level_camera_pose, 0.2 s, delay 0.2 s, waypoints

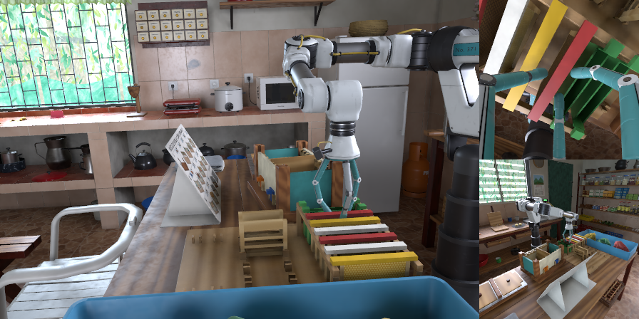R 239 376 841, 0 100 0, -5 0 100, 39, tips 0 -25 200, 22 13 200, -22 13 200. Base. Camera 496, -1 26 97, 100 4 0
R560594460500600500495500600039t500500500i500500500m500500500 B500500500

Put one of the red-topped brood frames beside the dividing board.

R560594460500600500495500600017t500512500i491495500m509495500
